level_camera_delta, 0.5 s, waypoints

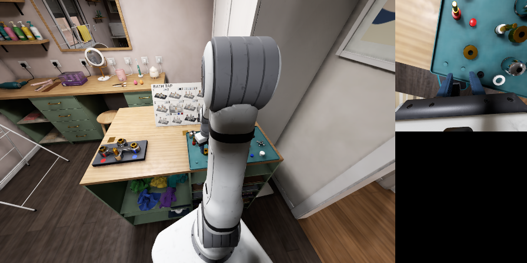R 44 560 464, -1 100 -1, 87 1 49, 36. Base. Head -31 43. Camera 657, 0 68 74, 100 0 0

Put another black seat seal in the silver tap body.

R569521498500500499500 B500500500 E501500
